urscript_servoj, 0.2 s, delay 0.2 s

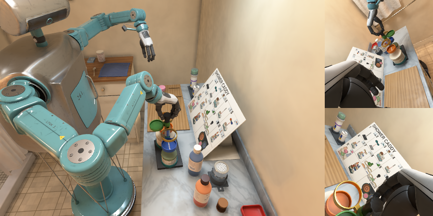R joints 85 44 -78 116 59 -74 52, 483 -124 261, -1 0 -100, 93 37 -1, 25, tips 15 26 124, 21 67 125, 4 64 126. L joints 92 79 -75 114 111 -69 -25, 402 299 321, 0 0 -100, -50 87 1, 37, tips 15 -21 125, 21 -73 126, 4 -73 126. Torso joints 398. Base. Camera 448 -691 787, 2 76 -65, 100 -5 -3
servoj([1.4919, 0.7641, -1.3640, 2.0280, 1.0331, -1.2990, 0.9043]) # right
rq_move(189) # right
set_thumb([0.015, 0.026, 0.124]) # right
set_index([0.021, 0.067, 0.125]) # right
set_middle([0.004, 0.064, 0.126]) # right
servoj([1.6131, 1.3825, -1.3070, 1.9971, 1.9350, -1.2081, -0.4432]) # left
rq_move(156) # left
set_thumb([0.015, -0.021, 0.125]) # left
set_index([0.021, -0.073, 0.126]) # left
set_middle([0.004, -0.073, 0.126]) # left
set_torso([0.398])
set_base([0.000, 0.000, 0.0000])

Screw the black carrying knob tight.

servoj([1.5293, 0.5615, -1.4128, 2.0004, 0.8876, -1.7551, 1.5928]) # right
rq_move(228) # right
set_thumb([0.017, 0.035, 0.122]) # right
set_index([0.021, 0.062, 0.124]) # right
set_middle([0.004, 0.060, 0.124]) # right
servoj([1.6137, 1.3831, -1.3063, 1.9963, 1.9362, -1.2089, -0.4442]) # left
set_thumb([0.015, -0.020, 0.125]) # left
set_base([0.000, 0.000, 0.0003])
